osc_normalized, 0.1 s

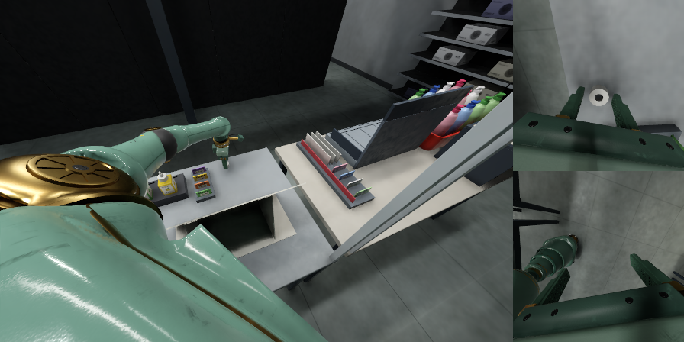R 200 -583 439, 0 0 -100, 0 -100 0, 110. L 467 543 23, -1 0 -100, -72 -70 1, 50. Base. Head 39 49. Camera 106 50 635, 51 42 -75, 63 -77 0

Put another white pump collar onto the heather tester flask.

[0.000, 0.000, 0.000, 0.000, 0.000, 0.000, -1.00, -0.002, 0.004, -0.006, 0.000, 0.000, 0.000, 0.08, 0.000, 0.000, 0.000, 0.000, 0.000]
